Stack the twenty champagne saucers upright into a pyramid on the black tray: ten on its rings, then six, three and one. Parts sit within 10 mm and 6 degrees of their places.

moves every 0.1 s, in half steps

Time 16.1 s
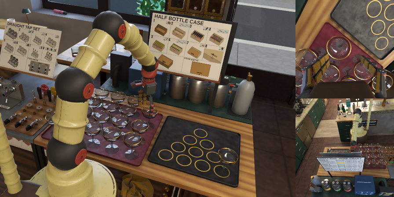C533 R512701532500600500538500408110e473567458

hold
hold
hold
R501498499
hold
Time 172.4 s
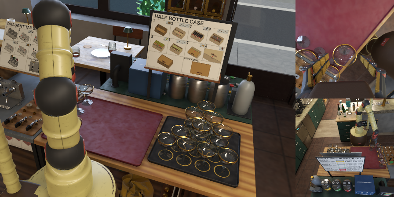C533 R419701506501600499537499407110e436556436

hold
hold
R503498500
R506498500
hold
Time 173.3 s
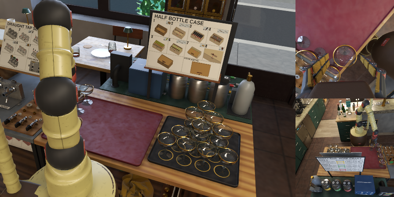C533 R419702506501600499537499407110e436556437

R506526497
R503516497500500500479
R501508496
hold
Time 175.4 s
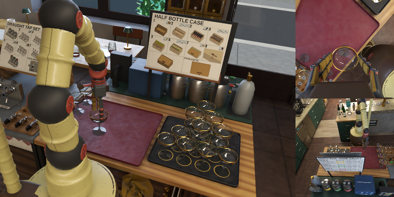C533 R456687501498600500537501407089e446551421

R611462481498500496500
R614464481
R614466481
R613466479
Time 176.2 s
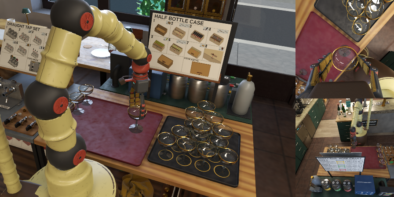C533 R503674494499600500537501407089e455549420

R613480479
R611484481
R610490479
R606496481
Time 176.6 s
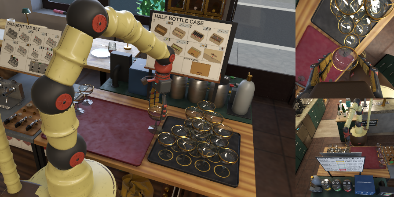C533 R527671490499600500537500407089e464551424

R597504481
R587506483
R570506486
R553506490
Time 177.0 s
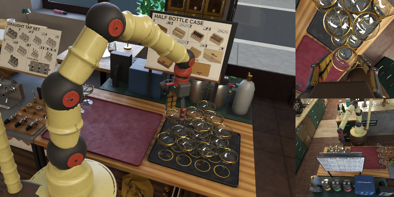C533 R544673487498600500537500407089e474554428

R527502495
hold
hold
R497496497
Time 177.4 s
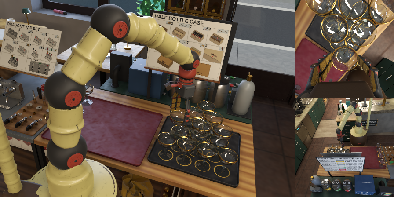C533 R549674487500600500537500407089e476555429

R500498497
R507508501
R510518504
R509518503
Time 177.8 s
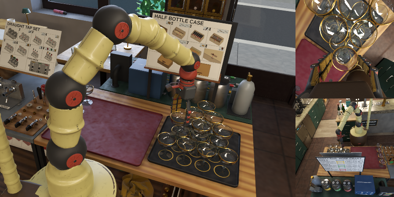C533 R550676487499600499537500407089e479556430

R506512500
R501506499
R497502497
hold
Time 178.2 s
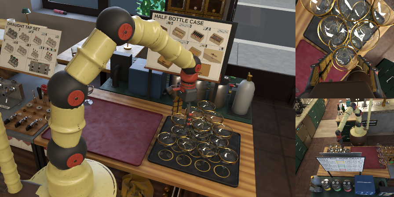C533 R552679487500600499537500407089e480557431

hold
R499500499500500500514
R499500499500500500511
hold
hold
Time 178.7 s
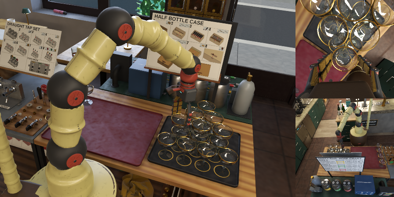C533 R552679487500600499537500407091e480557432

hold
hold
hold
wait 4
R496496499
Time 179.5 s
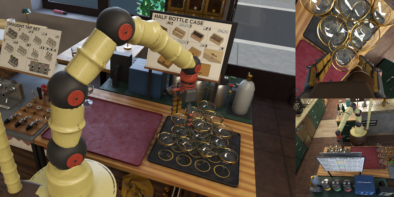C533 R552679487500600499537500407100e480557432

R494496497
R494496497
hold
hold
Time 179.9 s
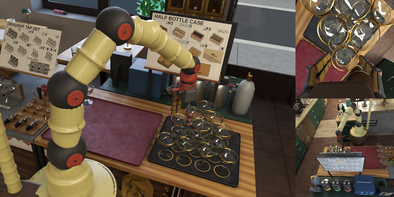C533 R551679487500600500537500407100e480557431

R478480491
R458466483500500500510
R433464478
R413474482
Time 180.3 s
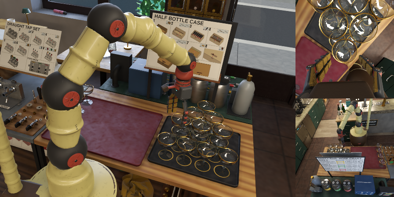C533 R544675485500600500537500407100e472553427

R398486492
R390498504
R387508512500498503500
R386510516500496503500
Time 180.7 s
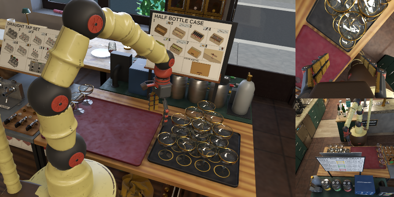C533 R521674485500600500537499407110e460550420

R386512519500496503500
R386514522500496503500
R388518523500496503500
R389518525501494501500
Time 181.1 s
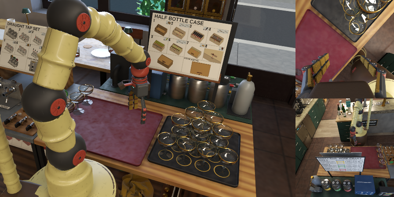C533 R498677489501600499540499408110e452549416

R389518525
R389518525500496503500
R389518525502496504500
R389518525502494504500
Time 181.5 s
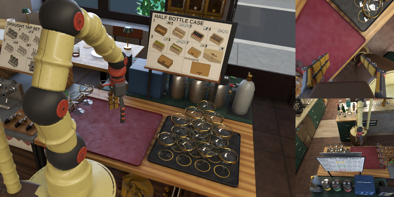C533 R477681494501600498543498410110e448549416

R389518525
R389520525502496504500
R390520526502494504500
R390520526
